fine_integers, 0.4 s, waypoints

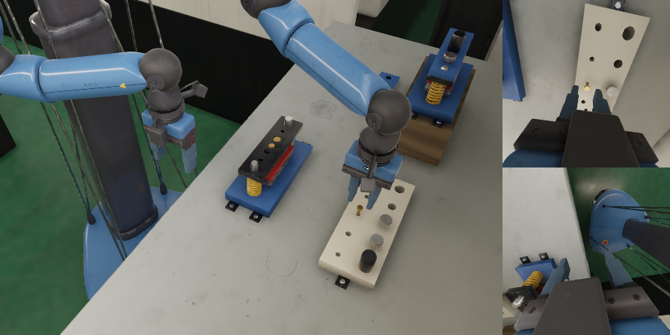R 290 -40 99, 0 0 -100, -97 -26 0, 68. L 627 169 82, -1 0 -100, 97 26 -1, 30. Base. Camera 878 -406 789, -48 49 -73, 71 71 0
28971,-3978,9864,24932,-19077,9,6796,62676,16876,8150,-19097,-24850,63,2970,0,0,0

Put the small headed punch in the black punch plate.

28896,-3971,9892,24927,-19084,27,6796,62821,16802,5876,-19131,-24902,-15,2970,-4,-3,-1
